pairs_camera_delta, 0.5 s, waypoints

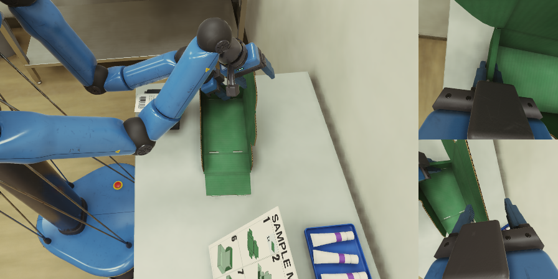R 127 -165 877, 52 23 82, 85 -24 -47, 70. L 58 -161 1175, 57 39 72, 4 87 -50, 13. Base. Camera 1827, 0 -52 -86

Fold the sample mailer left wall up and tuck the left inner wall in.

R: position x=+3 y=+27 z=-26 rotation rx=+11.6 ry=+3.2 rz=+9.1 grip=-10 | L: position x=+4 y=-7 z=+5 rotation rx=+0.5 ry=+1.5 rz=+1.3 grip=-7 | base forward=+0 left=+0 turn_left=+0.0
